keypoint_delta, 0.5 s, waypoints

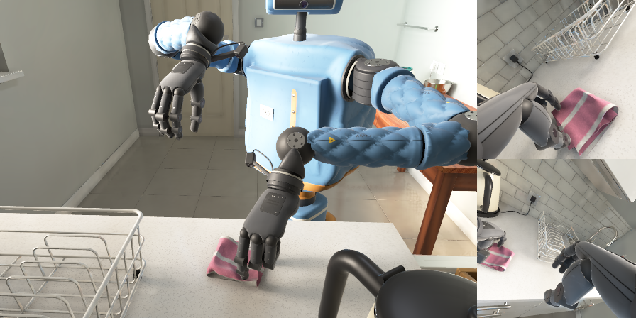R -111 227 621, -3 99 -11, -50 -12 -86, 45, tips 17 16 124, 26 77 125, 6 78 125, -15 78 121. L 30 413 433, -4 99 -9, 47 10 87, 31, tips 17 -12 124, 26 -75 125, 6 -44 75, -13 -40 67. Camera 1346, 0 43 90, 100 1 0

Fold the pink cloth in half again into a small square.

R500500500502500504498499497t500500500i500501500m500500500r500500500 L479482438529483556535510566t500495500i500500500m500500499r500500501
